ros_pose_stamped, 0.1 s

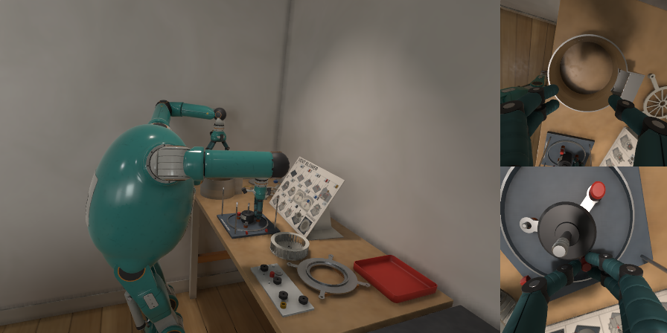R 455 -5 48, 4 6 -100, 35 94 7, 5, tips 0 -11 146, 12 10 147, -12 13 147. L 379 419 217, 1 1 -100, 98 21 1, 68, tips 0 43 145, 12 -42 147, -12 -42 147. Base. Camera -115 -1180 615, 39 89 -25, 92 -38 8
right_pose: {position: {x: 0.4549, y: -0.0054, z: 0.0480}, orientation: {x: 0.177, y: 0.984, z: 0.035, w: 0.015}}
right_gripper: {position: 0.0053}
right_thumb: {thumb_x: 0.0000, thumb_y: -0.0111, thumb_z: 0.1455}
right_index: {index_x: 0.0115, index_y: 0.0101, index_z: 0.1467}
right_middle: {middle_x: -0.0115, middle_y: 0.0125, middle_z: 0.1466}
left_pose: {position: {x: 0.3788, y: 0.4189, z: 0.2173}, orientation: {x: -0.630, y: -0.777, z: -0.005, w: 0.001}}
left_gripper: {position: 0.0676}
left_thumb: {thumb_x: 0.0000, thumb_y: 0.0429, thumb_z: 0.1452}
left_index: {index_x: 0.0115, index_y: -0.0418, index_z: 0.1466}
left_middle: {middle_x: -0.0115, middle_y: -0.0418, middle_z: 0.1466}
base: {forward: 0.0000, left: 0.0000, turn_left: 0.000}

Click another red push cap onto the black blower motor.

right_pose: {position: {x: 0.4556, y: -0.0059, z: 0.0499}, orientation: {x: 0.177, y: 0.983, z: 0.036, w: 0.015}}
right_gripper: {position: 0.0092}
right_thumb: {thumb_x: 0.0000, thumb_y: -0.0136, thumb_z: 0.1455}
right_index: {index_x: 0.0115, index_y: 0.0126, index_z: 0.1467}
right_middle: {middle_x: -0.0115, middle_y: 0.0150, middle_z: 0.1465}
left_pose: {position: {x: 0.3786, y: 0.4186, z: 0.2169}, orientation: {x: -0.630, y: -0.777, z: -0.005, w: 0.001}}
left_gripper: {position: 0.0685}
left_thumb: {thumb_x: 0.0000, thumb_y: 0.0434, thumb_z: 0.1452}
left_index: {index_x: 0.0115, index_y: -0.0419, index_z: 0.1466}
left_middle: {middle_x: -0.0115, middle_y: -0.0427, middle_z: 0.1465}
